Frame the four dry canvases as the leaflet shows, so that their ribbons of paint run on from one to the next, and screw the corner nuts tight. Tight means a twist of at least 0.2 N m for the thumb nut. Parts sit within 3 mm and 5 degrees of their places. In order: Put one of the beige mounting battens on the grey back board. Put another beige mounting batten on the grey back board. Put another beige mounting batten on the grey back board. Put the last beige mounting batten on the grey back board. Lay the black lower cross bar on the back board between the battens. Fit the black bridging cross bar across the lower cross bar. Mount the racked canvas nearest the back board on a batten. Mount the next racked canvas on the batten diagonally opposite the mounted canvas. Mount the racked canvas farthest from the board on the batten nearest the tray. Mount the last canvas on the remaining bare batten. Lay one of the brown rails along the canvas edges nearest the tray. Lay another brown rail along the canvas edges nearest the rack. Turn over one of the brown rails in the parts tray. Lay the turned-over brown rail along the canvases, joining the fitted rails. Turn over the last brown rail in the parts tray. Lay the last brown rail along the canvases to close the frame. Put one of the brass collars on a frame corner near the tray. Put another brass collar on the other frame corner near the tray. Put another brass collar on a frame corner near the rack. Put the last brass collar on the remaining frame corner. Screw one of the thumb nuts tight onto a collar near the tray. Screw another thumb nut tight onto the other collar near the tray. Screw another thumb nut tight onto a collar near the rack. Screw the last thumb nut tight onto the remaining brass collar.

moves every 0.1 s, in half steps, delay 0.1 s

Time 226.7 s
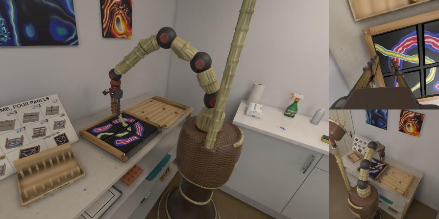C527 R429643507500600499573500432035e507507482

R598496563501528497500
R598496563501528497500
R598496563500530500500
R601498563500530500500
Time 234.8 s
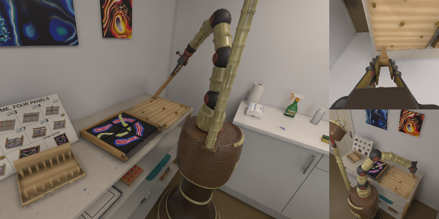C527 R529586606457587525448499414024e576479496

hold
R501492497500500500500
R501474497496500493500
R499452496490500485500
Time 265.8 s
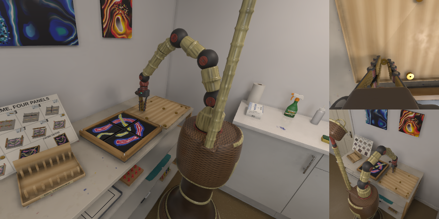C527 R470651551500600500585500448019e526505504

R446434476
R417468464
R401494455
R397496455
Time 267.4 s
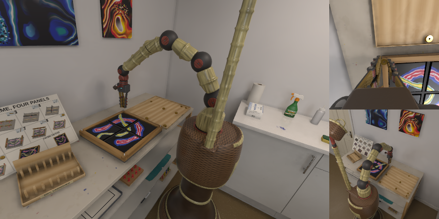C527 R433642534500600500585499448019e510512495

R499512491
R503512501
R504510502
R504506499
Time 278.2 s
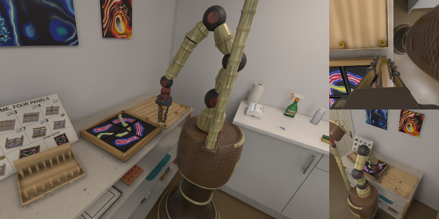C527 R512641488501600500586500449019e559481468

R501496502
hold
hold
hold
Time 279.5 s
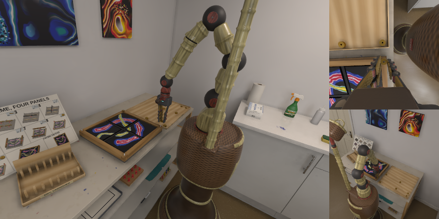C527 R511641488501600500586499449019e559481468

R496514491
R502512499498502501500
R503512501
R503508501
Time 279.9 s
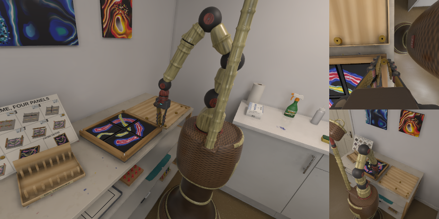C527 R510645485501600500586499448019e554483468

R502502499
R502498499
R503500501
R504500502
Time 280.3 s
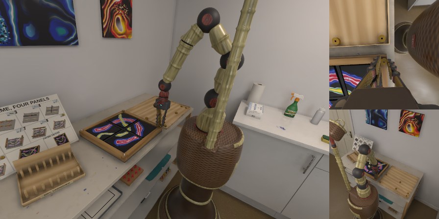C527 R509646485501600500585499448019e553484469

R505500504
R504498502
R504500499
R504502499
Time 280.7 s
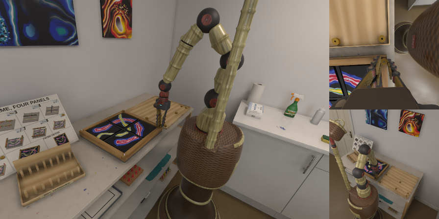C527 R510647485501600499585499448019e553484469

R503502501
R503500501
hold
hold
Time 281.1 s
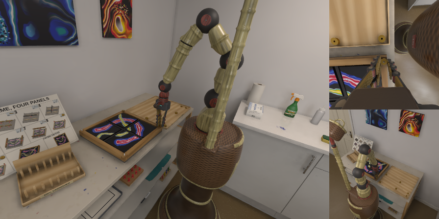C527 R510647485501600500585499448019e552484469

R503506501
R503512501500500500514
R503510501500500500511
hold
hold
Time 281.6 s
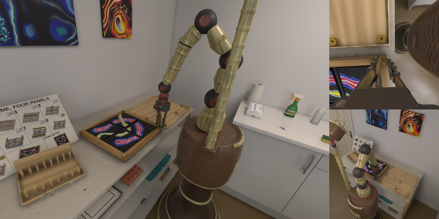C527 R510649485501600500585499448019e551485470

hold
hold
R502496503
R508478512500500500503
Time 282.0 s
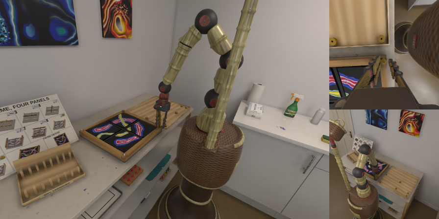C527 R510649485501600500585499448030e551485470

R515460526
R532464556
R550482584
R559496602
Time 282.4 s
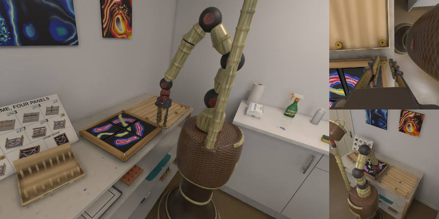C527 R514644492500600499585499448033e558482471

R558498608
R560498607
R562498605
R563498604
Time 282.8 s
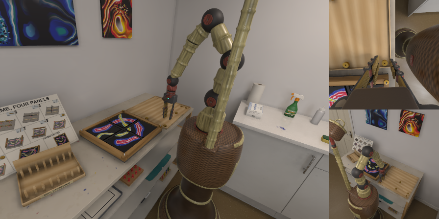C527 R523644511500600498585499448033e561483478

R562498605
R562498605
R560498607
R560498607
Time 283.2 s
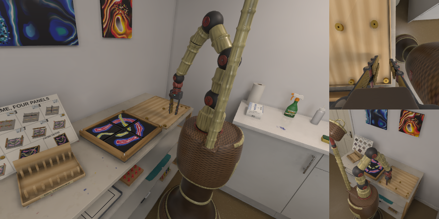C527 R537644534499600498585499448033e565485490

R559498605
R561498604
R561498604
R561498604
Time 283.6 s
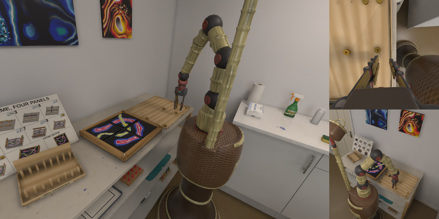C527 R548644555499600498585500448033e569488502

R558498603
R558498603
R557498602
R557496599
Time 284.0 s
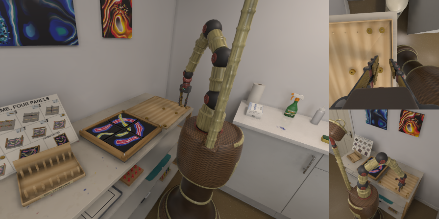C527 R560644575500600498585499448033e573493514

R553498592
R543502573
R528508546
R513506520
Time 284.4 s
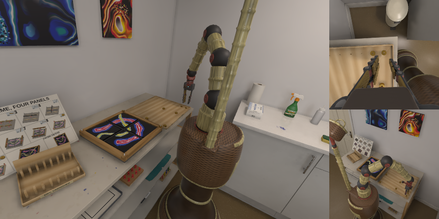C527 R569644591500600498585499448033e576498521

hold
hold
R501496497
hold
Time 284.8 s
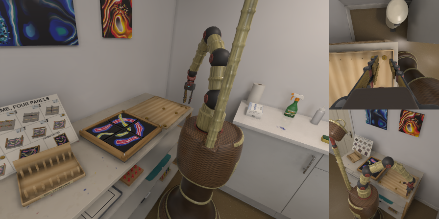C527 R570645594500600499585499448033e577499523

R501508497
R500526493
R499544491
R499550491502498499500
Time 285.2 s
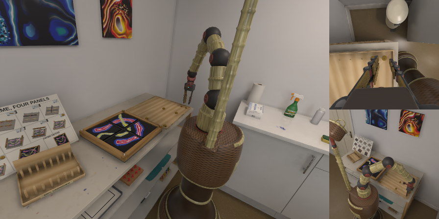C527 R570649593500600499585499448033e576502526

R498546494
R501534494
R502520496
R503506498
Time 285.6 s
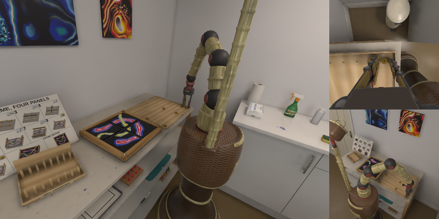C527 R570658593501600499586499449033e576506530

hold
hold
R501498497500500500477
hold
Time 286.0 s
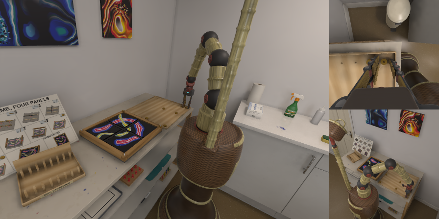C527 R570659593501600499586499449033e576506530

hold
hold
hold
hold
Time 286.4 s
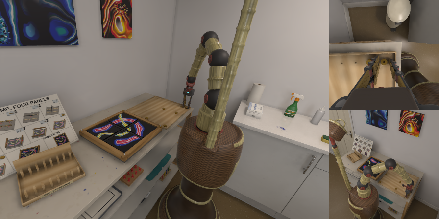C527 R570659593500600499586499449024e576506530

hold
hold
hold
hold
